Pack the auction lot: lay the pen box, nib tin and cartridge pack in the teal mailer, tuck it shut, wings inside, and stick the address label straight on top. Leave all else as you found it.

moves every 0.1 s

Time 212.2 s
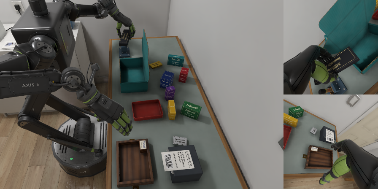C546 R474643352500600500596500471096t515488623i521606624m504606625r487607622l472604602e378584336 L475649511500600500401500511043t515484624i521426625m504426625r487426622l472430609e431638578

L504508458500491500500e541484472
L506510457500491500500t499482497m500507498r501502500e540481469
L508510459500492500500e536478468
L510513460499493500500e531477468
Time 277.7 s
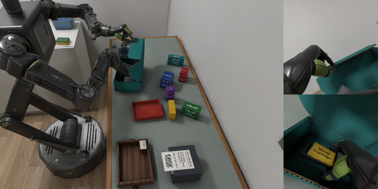C546 R481693471504598517600497492079t515500625i521594625m504594625r488594622l472595607e439649389 L486642489577557472442581505000t515461624i517446624m506455563r490457556l478458551e404638575

L502516500501500506500
Rt500504500 L502515500501500506500t503472488i505526486
L502514500t504469486i505524488
hold
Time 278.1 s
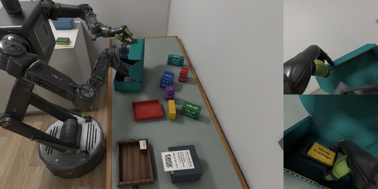C546 R481693471504598517600497492079t515500624i521594625m504594625r488594622l472595607e439649389 L486643489576559472440580505000t514463625i516446625m506455563r490457556l478458551e404638575

Rm499499501
hold
hold
Rt499503501 L502509500
L502507500e504494501
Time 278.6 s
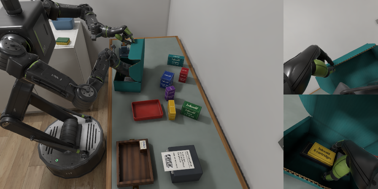C546 R481693471505598517600496492078t515500625i521594625m504593626r488594622l472595607e439649389 L486643489576559472440580505000t514462625i516445625m506455563r490457556l478458551e404638575

L501502500
Rm500500499 L501497500
Rt500502500 L502493499501500505500
Rm500501500 L504492499501500505500t504473487
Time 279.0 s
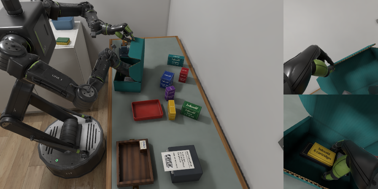C546 R481693471504598517600497492079t515500625i521594625m504593625r488594622l472595607e439649389 L486640489574561472437578505000t515459624i516445625m506455563r490457556l478458551e405635575

L504491499501500504500
L504492499501500504500
L503495499t503476489i505526487
Rm501502500 L502497499500500502500
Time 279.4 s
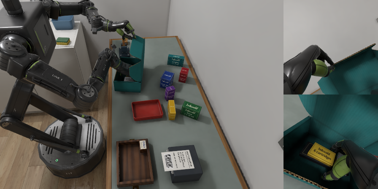C546 R482693471505598517600497492079t515500625i521594625m504593625r488594622l472595607e439649389 L488637489572564473435576506000t515458624i516446625m506455563r490457556l478458551e407631575

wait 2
Rt500502500
Rm500502501
L499500499t502482492i504520491
L500499499t501494498i501507498
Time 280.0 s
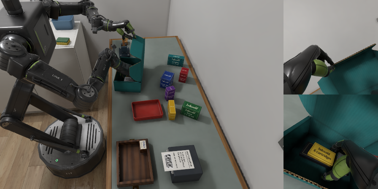C546 R481693471505598517600497492079t515500624i521594625m504594625r488594622l472595607e439649389 L488636489571564473434575506000t515458624i516446625m506455563r490457556l478458551e408631575

L500497500501500501500t500501500i500499500
L501495500501500502500t500503500i500497500
Rm499502500 L501493500500500502500t500500499i500500499
Rt500501500 L500489500500500503500t500501500i500499500
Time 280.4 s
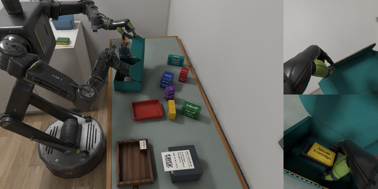C546 R481693471505598517600497492079t515500624i521594625m504594625r488594622l472595607e439649389 L488635489570566473433574506000t515460624i516443625m506455563r490457556l478458551e408629575

L499486500500500503500t500507500i500495500m500500501r500500501l500500501
L498484499500500502500t500518501i499481500m500501505r500500503l501502503
Rm500503500 L497486499501500502500t500508500i499493500m500501504r500501503l500501503e503486501
L497489499t500513500i499489500m500501507r500502506l501502505
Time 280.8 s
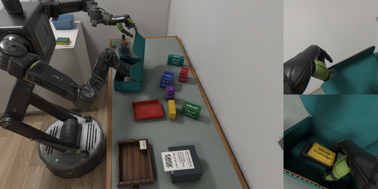C546 R481693471505598517600497492079t515500624i521594625m504594625r488594622l472595607e439649389 L488629490567569473430571506014t515473624i515430625m506456566r490458559l478459553e410624575

L498493500500500501500m500500506r500502505l500501503
L499496500i500495500m500500506r500500504l500500503
Lr500500502l500500502
Lm500500502r500500502
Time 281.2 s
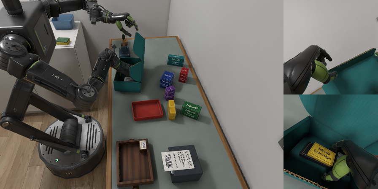C546 R482693471504598517600497492080t515500624i521594625m504595625r488594622l472595607e439649389 L487627490566570473429570506023t515479624i515426625m506457573r490459564l478460558e410622575

Rt500501501
Rm500501501 Lr500500502l500500501
hold
L499499501500501501500t500501500
L498499505499502503500l501501501
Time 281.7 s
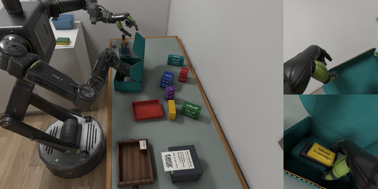C546 R482693471505598517600497492080t515499625i521594625m504595626r488594622l472595607e439649389 L487628490566570473429570507023t515480624i515426625m507457574r490459566l478460559e409622576

L498499512497504505500i500499500
L498499520495506508500
Rm499500500 L498499526494508511500t500502500i500498500
L497499529493509512500i500499500
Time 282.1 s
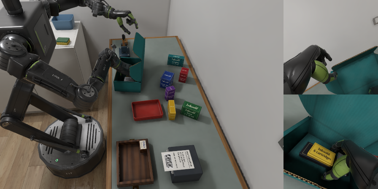C546 R482693471505598517600497492080t515500625i521594625m504595626r488594622l472595607e439649389 L486628498554575463421561509025t515481624i515425625m506457574r490459566l479461560e401618583

L498499529493509512500i500499500
Rt501501499 L499500528493508512500i500499500
Re499501500 L502501525493507512500t501502500i500498500e485480507
L506502523493506513500
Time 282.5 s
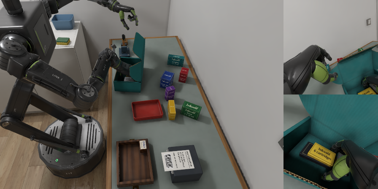C546 R482693471505598517600497492080t515499624i521594625m504595625r488594622l472595607e439649389 L486629510535579449413547513027t515482624i515424625m506457574r490459566l479461560e391609588

Rm500499500 L510503520493505513500t500502500
L514507517493505514500i500499500
Rm500498500 L518510515493505514500t500502500i500498500
Rt501502501 L522512514493504514500
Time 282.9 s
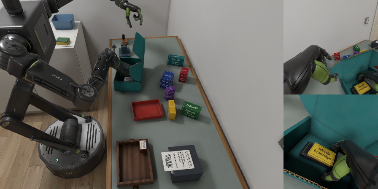C546 R482693471505598517600497492081t515499624i521594625m504595625r488594622l472595607e439649389 L491632518515578439406530515030t515484624i515422625m506457574r490459566l479461560e394609586

L523513512493503515500
Rm500498501 L523513511493503515500
L523514510494502514500t500501500i500499500
L524517506495502511500
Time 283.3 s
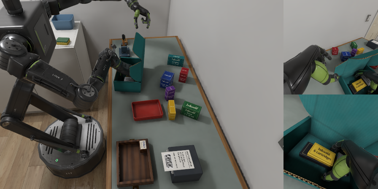C546 R482693471505598517600497492081t515499624i521594625m504595625r488594622l472595607e439649389 L501638524495572430402510517032t515485624i515421625m506457574r490459566l479461560e407614579

L524519500496501509500
Rm500498500 L524522492497501506500
L524524485499500504500
L521526479
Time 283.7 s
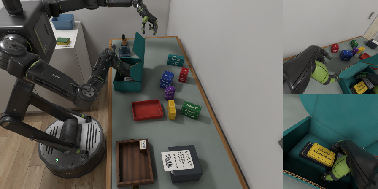C546 R482693471505598517600497492081t515499624i521594625m504595625r488594622l472595607e439649389 L512648521486567427402501519033t515486624i515420625m506457574r490459566l479461560e420618567

L517525476500500500500
Rt501503501 L511522476
L505518479
L502511486
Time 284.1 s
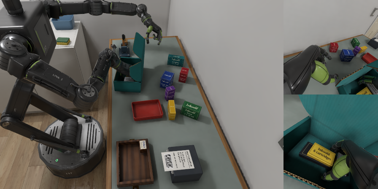C546 R482693471504598517600497492080t515499625i521594625m504594625r488594622l472595607e439649389 L518658511486567427402501520033t515486624i515420625m506457574r490459566l479461560e425623558

L500506491
Rt500503500 L500502496
hold
hold
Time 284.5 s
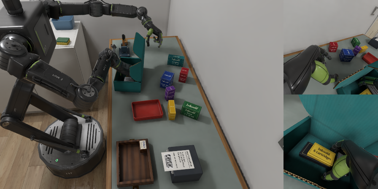C546 R482693471504598517600497492080t515499624i521594625m504594625r488594622l472595607e439649389 L518660509486567427402501519033t515486624i515420625m506457574r490459566l479461560e426625557

Rm499498501
L498499499
L496499499
L494498500e497496506
L491498500
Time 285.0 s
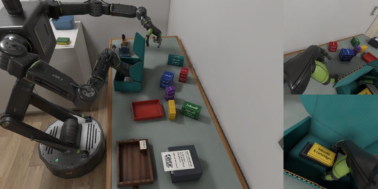C546 R482693471505598517600496492080t515499624i521594625m504594626r488594622l472595607e439649389 L517660509486567427402501519033t515486624i515420625m506457574r490459566l479461560e425624559

L488497501
L485499501
Rm500498500 L484500501
L484500500t500501501
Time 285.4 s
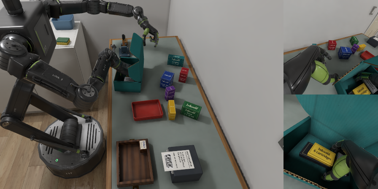C546 R482693471505598517600496492080t515499624i521594625m504594626r488594622l472595607e439649389 L511660510486567427402501519032t515485624i515420625m506457574r490459566l479461560e420624565

Rt500504500 L485501500t500502501
L485502498
L485502497t500503500
L485502495t500504500
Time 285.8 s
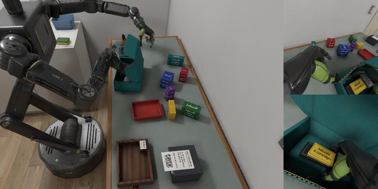C546 R482693471505598517600496492080t515499624i521594625m504594625r488594622l472595607e439649389 L505661510486567427402501519030t515484625i515420625m506457574r490459566l479461560e415624570

L486501493t500505500
L487501490t501506500
Rt501504501m500498500 L489500487t501507500
L492499487
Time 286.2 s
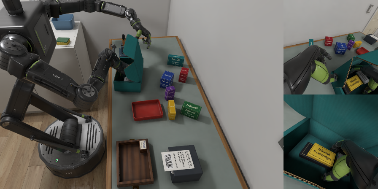C546 R482693471505598517600496492080t514499624i521594625m504594625r488594622l472595607e439649389 L500661507486567427402501519032t513485624i515420625m506457574r490459566l479461560e412624573

L495498488t502506500
L496498491
Rt502505500 L497497494t503505500
hold
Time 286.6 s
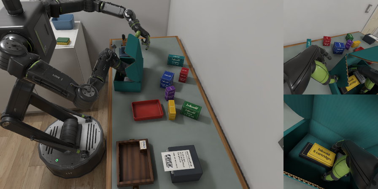C546 R482693471504598517600497492080t515499624i521594625m504594625r488594622l472595607e439649389 L499661504486567427402501519035t513488624i515420625m506457574r490459566l479461560e412624573

Lt504503500
hold
Rt501505501 Lt504501501
hold
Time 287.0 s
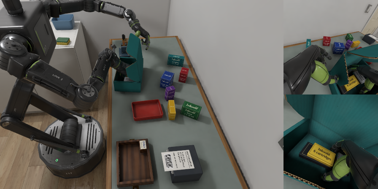C546 R482693471505598517600497492080t515500624i521594625m504594625r488594622l472595607e439649389 L499661504486567427402501519036t515489624i515420625m506457574r490459566l479461560e412624573

Lt503500501
Rt501504501
Lt502500500
hold
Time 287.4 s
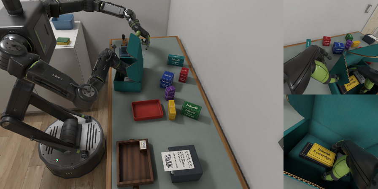C546 R482693471504598517600497492079t515500624i521594625m504594625r488594622l472595607e439649389 L499661504486567427402501520035t516488625i515420625m506457574r490459566l479461560e412624573

L499499497t502500500
Rm499499501 L499499496t501499500
L498499493500499500500
L496498490500499501500e502494500
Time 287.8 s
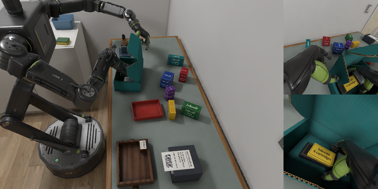C546 R482693471504598517600497492079t515500625i521594625m504594625r488594622l472595607e439649389 L499661503486567427402501519034t516488625i515420625m506457574r490459566l479461560e412623573

L496498488
L499497487
L501497486t501500499
L503496485
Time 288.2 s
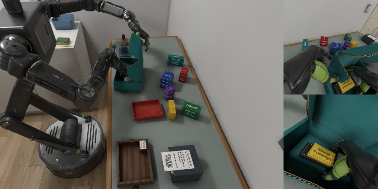C546 R482693471505598517600497492079t515500625i521594625m504594626r488594622l472595607e439649389 L498660498486567427402500519033t515487624i515420625m506457574r490459566l479461560e414621572

Rt502503501 L503496486
L503497489
L503498491
L502499494500499500500t503499501
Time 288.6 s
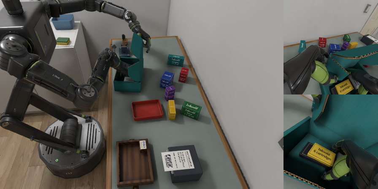C546 R482693471505598517600497492079t515501625i521594625m503594626r488594622l472595607e439649389 L500659494486567427402500519034t514487624i515420625m507457574r490459566l479461560e416621570

Rt501502500m500499500 L501499495
hold
L499498496
Rt501501500m501499500 Lt503499500m499500501
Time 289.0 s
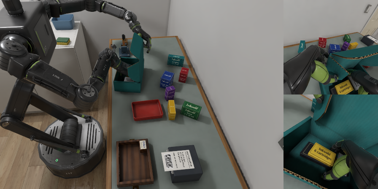C546 R482693471505598517600497492078t515501625i521594625m503594625r488594622l472595607e439649389 L500659493486567427402500518034t515487624i515420625m506457574r490459566l479461560e417621570

hold
Rt501500500
Rt501500499 L498499498m500500501
Rt501499499m501500500 L497499500t503498500
L496499503
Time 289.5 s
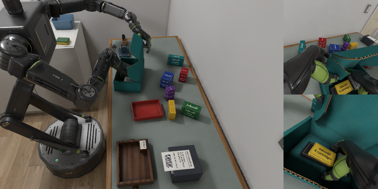C546 R482693471505598517600497492078t515501624i521594625m504594625r488594622l472595607e439649389 L500659493486567427402500518034t515487624i515420625m506456575r490459566l479461560e416621570

L495499508
L496498511
Rt501499501 L499496513t501500500
R498502500m500499500 L502494513501501500500t500499500i500501500
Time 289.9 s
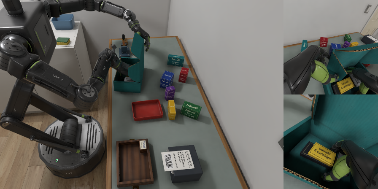C546 R482693471505598517600497492078t515501624i521594625m504594625r488594622l472595607e439649389 L499659498486567427402500518033t517486624i515420625m506456575r490459566l479461560e414621572

R497496499 L504492512502504499500t499499500
R496486498t500503500i500499500r500498500l500498501 L504490511503506499500t499498500i500502500m500500499
R496471498t499512500i500495500m500498500 L503489509504509499500t500488499i501511499m500500498r500500498l500499499
R494461497501500499500t500521500i500490501m500495500r500495500l500496502 L502487506505512498500t501479496i502521496m501500497r500500497l500500497
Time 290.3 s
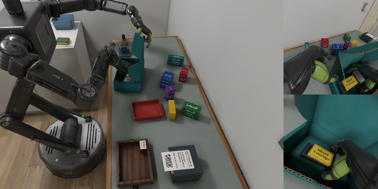C546 R481687471505598517600497492074t516504625i521592625m504593625r488593622l472594607e440647388 L501655503481570431404500527028t516483624i515424625m506456574r490459566l479461560e416621571

R491457496502500499500t499500500i500499500m500499500e507483495 L501488504504512498500t502467491i503531491m501500497e514492487
R487457494504500498500t500508499i500493500m500494500r500493500l500493501 L500490503504510499500t499505501i499495501m500500501r500501501l500500501
R482460491506500498500t499495499i500500499m500498500r500499500l500496501 L500493502503507499500r500500502l500500502
R479465486509500498500t500502499i500497499m500490500r500496500l500494500 L499496500502504500500r500500502
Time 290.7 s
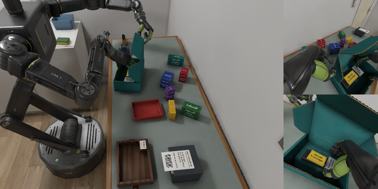C546 R475669469507597523600495492057t515514624i521585626m504588625r488587622l472587609e442641384 L501652506472574439409500541013t515472623i516433624m506457573r490460565l479461559e420618566

R478471480511499497500i500495500m500495500r500496500l500495500 L499497499501502500500m500500501r500500501
R479477473512497498500t500504500m500495500r500495500e483497458 Lt500503500
R483481466513495500500i500494500m500495500r500495500l500496500
R488484460513493501500t500504500i500495500r500495500l500496500 L499499499
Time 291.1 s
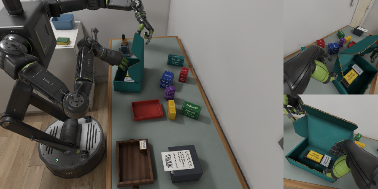C546 R467658458509591540600493494051t515515624i521580625m505581625r488582622l472582609e434640367 L501651506471574440410500543024t515480624i515426625m506457574r490460566l479461559e421617566

R491486457513492501500i500496500m499495500r500495500
R494486457513492502500t500507500i500496500m500499500r500494500l500497500
R500487459511491502500t500501500i500498500m500498500r500498500e450470449
R509489464510490503500t500506500i500496500m500498500r500497500
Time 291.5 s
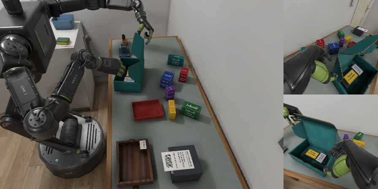C546 R465653440500582557600495506041t515520624i521575625m504577625r488576622l472577609e413631341 L501651505471574440410500543024t515481624i515426625m506457574r490460566l479461559e421617566

R521490470509490504500t500499500i500499500
R532490477507490503500t500506500i500497500
R538491485505491502500t500498500i500501500m500499500
R538494495503493502500
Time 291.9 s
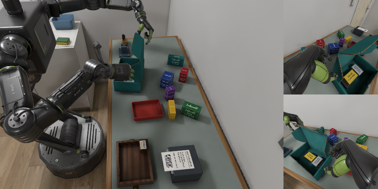C546 R477649430488576564598499520036t515523624i521573625m504575625r488575622l472577609e409626337 L501652505471574440410500543024t515481624i515426625m506457574r490460566l479461559e421617565

R536497505501496502500
R532501512501498501500
R525505516500499500500
R516507515
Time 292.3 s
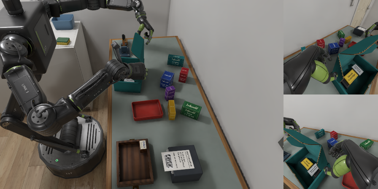C546 R492649434483574565597501525040t515520624i521574625m504574625r488575622l472577609e420631346 L501652505471574440410500543024t515481624i515426625m506457574r490460566l479461559e421617566

R509505511
R504503506
R501501502
hold
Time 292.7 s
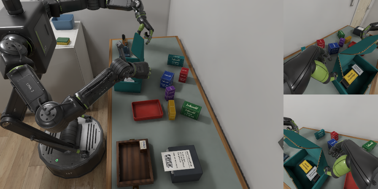C546 R495651437483574565597500525040t515519624i521574625m504574625r488575622l472577609e423632349 L501652505471574440410500543024t515481624i515426625m506457574r490460566l479461559e421617566

hold
R499499502 L498499499
R498499504 L498499497
R498499507 L496499494
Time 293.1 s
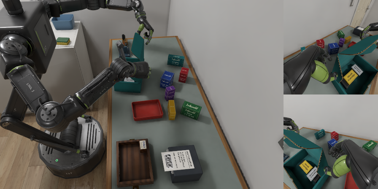C546 R494651438483574565597500525040t515519624i521574625m504574625r488575622l472577609e424632350 L501651505471574440410500543024t515481624i515426625m506457574r490460566l479461559e421617566

R498499510 L495499490
R497499512 L495499489
R497499513 L495500488
R496500513500500499500e505499505 L494500488500500499500
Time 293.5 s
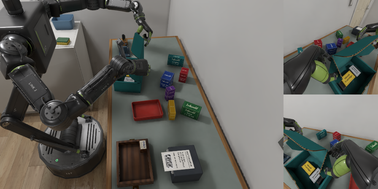C546 R494652444483575565597500525040t515519624i521574625m504574625r488575622l472577609e426633352 L499652500471574440410500543025t515481624i515426625m506457574r490460566l479461559e420617566

R495500513500500498500 L492500489500500498500
R493501510500500497500 L491501492499500497500
R491503507500500496500 L490503496499500496500
R490503504500500495500 L490503499500500495500
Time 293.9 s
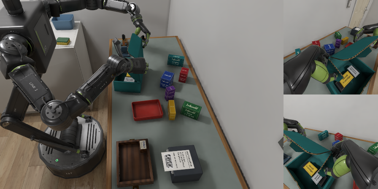C546 R491653447487575564597495525040t514519624i521574625m504574625r488575622l472577609e426633352 L496653497475575439410505543025t514481624i515426625m506457574r490460566l479461559e418618568

R490504503499500495500t501500501 L490504499500500495500
R490505501499500495500 L490505500499500495500t502499500
R489505501500500495500 L490506501499500495500
R489505501500500495500 L490506501499500495500t502499501
